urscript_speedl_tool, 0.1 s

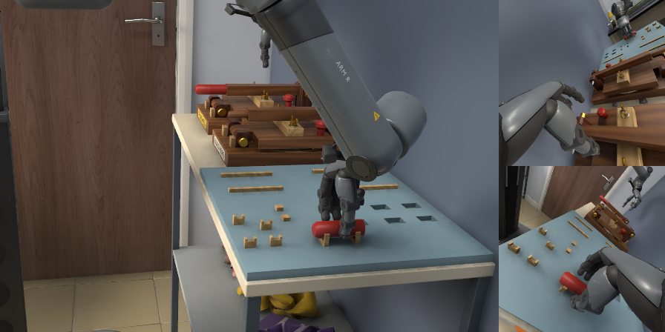R 167 395 843, 0 100 0, -24 0 97, 41, tips 17 18 123, 26 76 124, 6 76 125, -13 40 66. L 98 268 1584, 15 98 -14, -72 21 66, 56, tips 17 3 124, 28 -95 125, 6 -44 75, -13 -41 66. Base. Camera 1246, 2 34 94, 100 -6 0

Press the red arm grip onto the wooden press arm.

speedl(in_tool([0.006, 0.005, 0.030, 0.00, 0.00, 0.00]), a=5) # right
rq_move(171) # right
set_thumb([0.000, 0.000, 0.000]) # right
set_index([0.000, 0.000, 0.000]) # right
set_middle([0.000, 0.000, 0.000]) # right
set_ring([0.000, 0.000, 0.000]) # right
speedl(in_tool([0.000, 0.000, 0.000, 0.00, 0.00, 0.00]), a=5) # left
rq_move(107) # left
set_thumb([0.000, 0.000, 0.000]) # left
set_index([0.000, 0.000, 0.000]) # left
set_middle([0.000, 0.000, 0.000]) # left
set_ring([0.000, 0.000, 0.000]) # left
set_base([0.000, 0.000, 0.00])
